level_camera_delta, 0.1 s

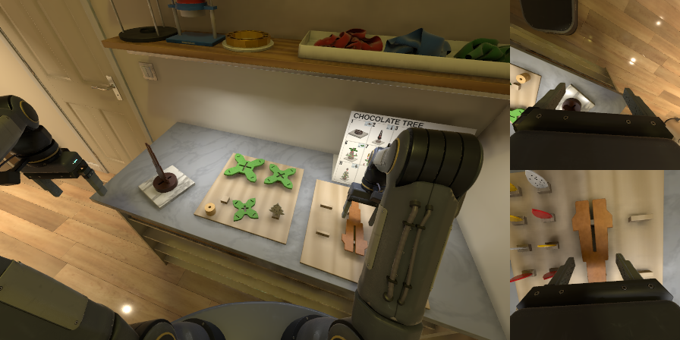R 357 606 366, -11 95 -29, -94 -1 35, 78. L -472 418 334, 0 100 0, -100 0 -3, 110. Base. Camera 1521, 0 71 70, 100 0 0

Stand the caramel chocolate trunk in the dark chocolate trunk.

R499506498500500500500 L500500500 B500500500
